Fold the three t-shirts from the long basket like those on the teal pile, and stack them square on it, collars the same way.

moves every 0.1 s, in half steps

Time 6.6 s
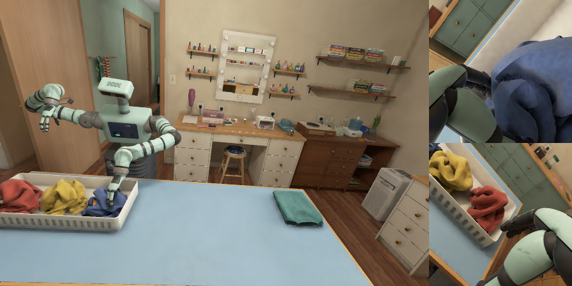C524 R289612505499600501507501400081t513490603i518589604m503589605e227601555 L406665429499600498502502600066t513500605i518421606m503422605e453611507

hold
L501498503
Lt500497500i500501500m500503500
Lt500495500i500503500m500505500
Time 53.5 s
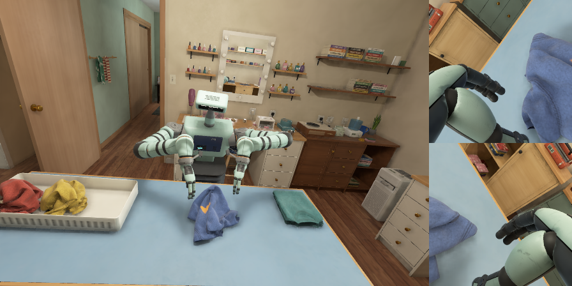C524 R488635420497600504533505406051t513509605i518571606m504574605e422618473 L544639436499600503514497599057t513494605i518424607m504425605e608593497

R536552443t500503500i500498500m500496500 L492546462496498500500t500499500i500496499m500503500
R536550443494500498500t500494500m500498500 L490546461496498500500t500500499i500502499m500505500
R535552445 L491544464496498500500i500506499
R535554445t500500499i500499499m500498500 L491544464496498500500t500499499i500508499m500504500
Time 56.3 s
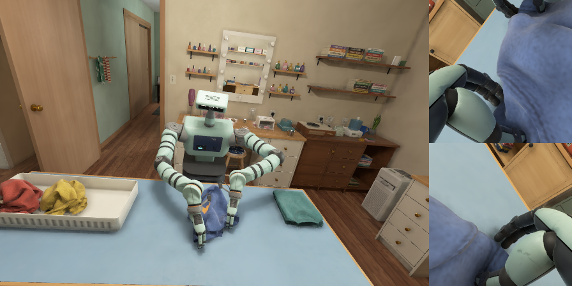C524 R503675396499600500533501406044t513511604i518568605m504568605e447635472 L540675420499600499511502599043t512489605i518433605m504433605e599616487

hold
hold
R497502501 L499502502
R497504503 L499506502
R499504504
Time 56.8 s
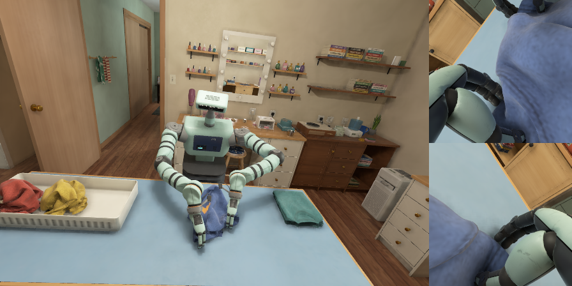C524 R503675396499600500533501406044t513512604i518568605m504568605e447635472 L540676420499600499511502599043t512489604i518433605m504433605e599616487

hold
hold
Lt501500501
Rt499502500i500497500m500497500 Lt501497501i500503500m500503500
Rt500504500m500498500 Lt501493500i500505500m500502500
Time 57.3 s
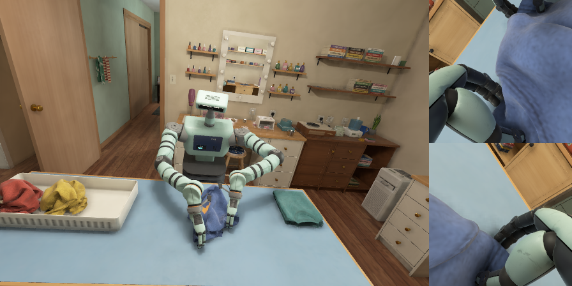C524 R503675397499600501533501406042t513512604i518566605m504567605e447635472 L540676420499600499511501599042t512488605i518434605m504434605e599616487

Rt501516498i500490499m500495499 Lt502479496i500513498m500507499
Rt500503500i500498500m500499500 Lt503467490i499520495m500511497
Rt501513498i500492499m500495499 Lt504466488i499521494m500513497
Rt500499501i500500501m500499501 Lt502480493m500510498
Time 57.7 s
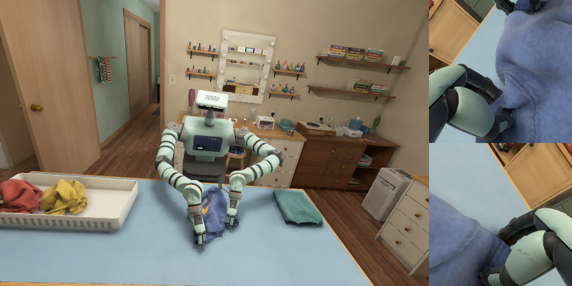C524 R503675396498600501533501406029t513520604i518559605m504563605e447635472 L540677420499600499511501599002t514463599i517450602m504446603e599617487

Rt500504500i500497500m500499500 Lt500496500i500506499m500505500
Rt499497501i500503501m500499501 L501496503t500501501i500503500m500501501
Rt499496501i500502500m500499500 Lt500503502i501502500m500500501
Lt499505502i501501500m500500501
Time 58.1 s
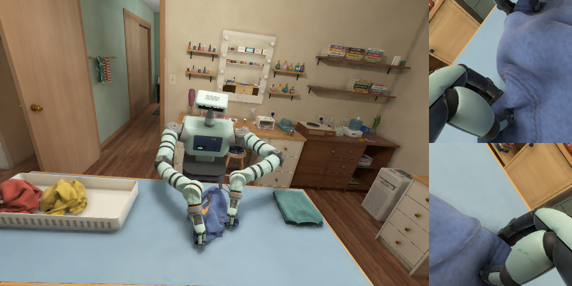C524 R503675396499600501533501406029t513519604i518561606m504562605e447635472 L540676420499600498511502599003t514464601i517450603m504448604e599616487

Rt499500501i500498500m500497500 Lt499505503i500500501
Rt500503500i500496500m500499500 Lt499506502i500498501m500499501
Rt501512497i500490498m500496499 Lt499510503i500495502m500496501
Rt500503499i500497499m500499499 Lt499512502i500493501m500494501
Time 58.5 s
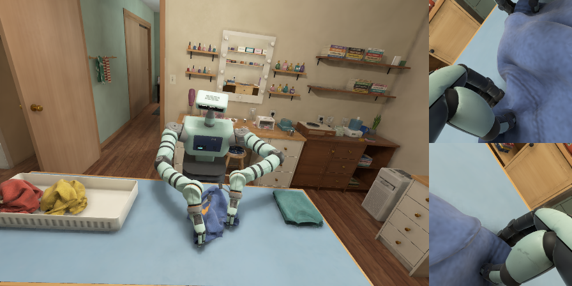C524 R503675397498600501533501406020t513524604i518554605m504559605e447635472 L540676420499600498511502599011t513470603i518447605m504446605e599616487

Rt500498500i500502500m500499500 Lt499512502i500493501
Lt500511501i500494500
Rt499495502 Lt500510501i500496500
Rt499494501 L499502502t500509501i500497500
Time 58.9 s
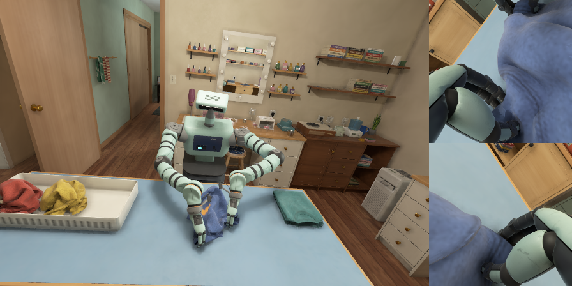C524 R503675396499600500533501406022t513523604i518558605m504559605e447635472 L540676420499600498511502599025t513479604i517441605m504442605e599616487

Rt499497501i500498500m500498500 Lt500501502i500501501m500503500
Rt500505499i500496499 Lt501495499i500504499m500502499
Rt502520494i499486496m500493498 Lt502478493i500514496m500507497
Rt504533484i499478491m500489495 Lt504465484i499523491m500512495
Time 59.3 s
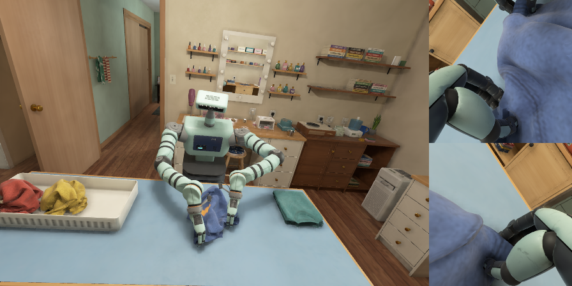C524 R503675397499600500533501406006t514533601i517549603m504554604e447635472 L540676420499600499511502599006t514467601i517450603m504447603e599616487

Rt504529485i499481492m500489496 Lm500511496
Rt502517492i500488496m500494499 Lt502483492i500513495m500507498
Rt501511496i501492498m500498501 Lt502488495i501510497m500504500
Rt501506499i501494499m500500501 Lt501493498i501507498m500502500
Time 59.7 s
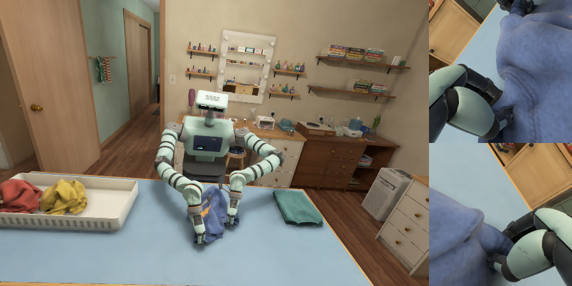C524 R503675396499600500533501406001t514536601i517549604m504550604e447636472 L540676420499600498511502599000t514464601i517450603m503451603e599616487

Rt501507498i500493498m500498500 Lt501490497i500509498m500504500
Rt500504499i500494499m500498500 Lt501493498i500508498
Rt501513495i500488496m500495499 Lt502483492i500515495m501507498
Rt503520490i499483493m500492497 Lt503477488i499519492m501510496
Rt504528483i499478489m501489495 Lt504471482i498522488m501512494
Rt505530480i499476487m501489494 Lt504470481i497523488m500512494
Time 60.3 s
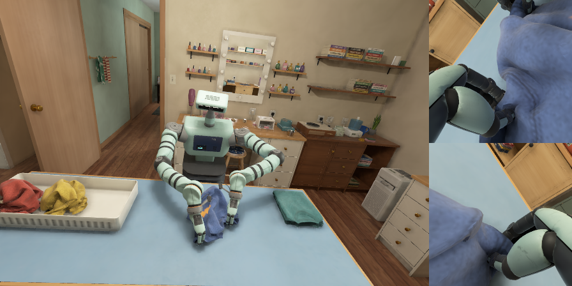C524 R503675396499600500533501406000t513537602i516549604m503548604e447636472 L540676420499600498511502599000t515464602i519452604m504453604e599616487

R497500503 Lt504469480m500512494
Rt505530480i500475487m500489494 Li497524487
Rm500488494 Lt504469479m501511494
Rt504531480 Lm500512494
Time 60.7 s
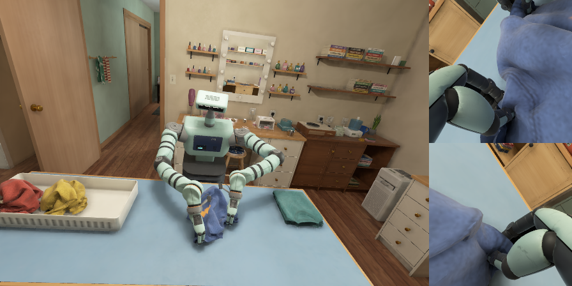C524 R502675396499600500533501406000t514537602i517549605m504548604e446636472 L540676420499600498511502599000t516463602i519452605m506455604e599616487

hold
Ri499474486 Li497525487
R499500502 Lt503468479i497526486
Rt505531479m499487494 Lm502507496
